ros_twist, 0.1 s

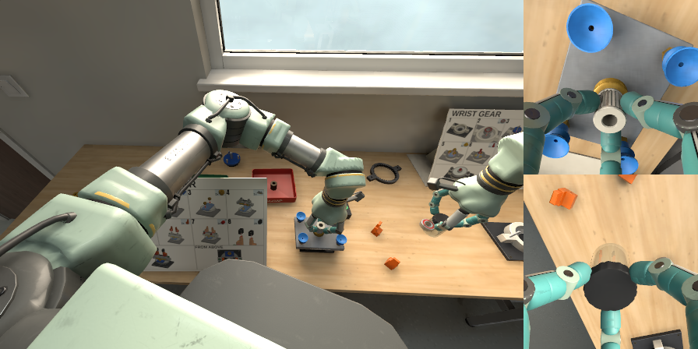R 516 -318 1039, 0 1 -100, 89 -45 0, 37, tips 0 -26 146, 23 12 146, -24 14 146. L 438 -33 947, 0 0 -100, -34 -94 0, 21, tips 0 18 147, 17 -9 147, -17 -9 147. Base. Head 21 49. Camera 100 25 1522, 61 24 -75, 36 -93 0

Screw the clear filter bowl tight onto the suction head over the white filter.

right_twist: {linear: {x: 0.000, y: 0.000, z: 0.000}, angular: {x: 0.00, y: 0.00, z: 0.00}}
right_gripper: {position: 0.022}
right_thumb: {thumb_x: 0.000, thumb_y: 0.000, thumb_z: 0.000}
right_index: {index_x: 0.000, index_y: 0.000, index_z: 0.000}
right_middle: {middle_x: 0.000, middle_y: 0.000, middle_z: 0.000}
left_twist: {linear: {x: -0.007, y: 0.001, z: 0.013}, angular: {x: 0.00, y: 0.00, z: 0.00}}
left_gripper: {position: 0.026}
left_thumb: {thumb_x: 0.000, thumb_y: 0.019, thumb_z: 0.002}
left_index: {index_x: 0.014, index_y: -0.013, index_z: 0.002}
left_middle: {middle_x: -0.018, middle_y: -0.011, middle_z: 0.003}
cmd_vel: {linear: {x: 0.000, y: 0.000}, angular: {z: 0.00}}
head: {pan: 0.00, tilt: 0.00}
